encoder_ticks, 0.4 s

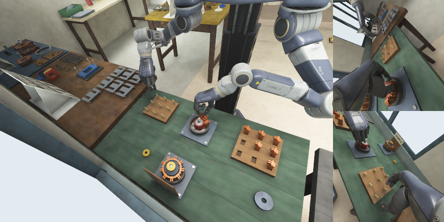R joints 103 58 -77 127 78 -82 -13, 345 -296 928, 0 0 -100, 87 50 0, 52, tips 15 14 124, 24 81 126, 6 80 125, -10 40 66, -21 39 59. L joints 42 54 -92 121 44 -64 -11, 380 -7 877, 34 0 -94, -16 99 -6, 5, tips 15 -32 124, 15 -62 126, 7 -43 72, -10 -41 64, -21 -39 58. Torso joints 531. Base. Camera 780 165 1441, -46 -45 -77, -53 83 -17
3218,2709,1171,3492,2939,1116,1899,52,15,14,124,24,81,126,6,80,125,-10,40,66,-21,39,59,2529,2660,1000,3428,2553,1324,1924,5,15,-32,124,15,-62,126,7,-43,72,-10,-41,64,-21,-39,58,531,0,0,2048

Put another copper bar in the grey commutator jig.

3215,2712,1175,3492,2943,1114,1902,52,15,15,124,24,81,126,6,81,125,-10,40,66,-21,39,58,2486,2678,1053,3457,2529,1252,2018,8,15,-30,124,15,-64,126,6,-43,74,-10,-40,66,-21,-39,59,530,0,0,2048
